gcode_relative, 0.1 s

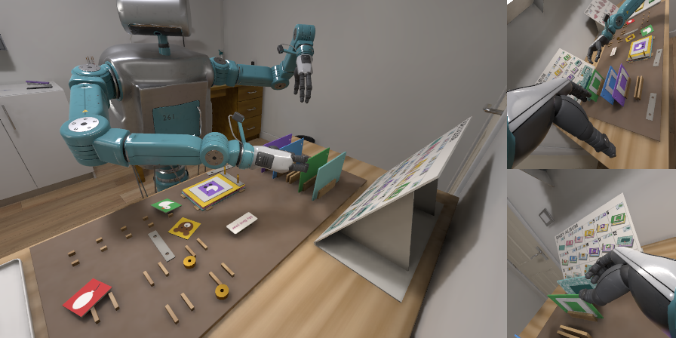R 695 49 943, 1 95 -31, 100 0 2, 23, tips 15 27 125, 21 66 125, 4 66 125. L 495 327 1030, 0 0 -100, -76 65 0, 96, tips 15 12 123, 21 -106 124, 4 -106 125. Base. Camera 986 -426 1230, -59 62 -52, 71 70 4

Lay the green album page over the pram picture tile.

T1 G91 G1 X0.0 Y-0.1 Z-9.0 A0.0 B0.0 C0.0 S23.5
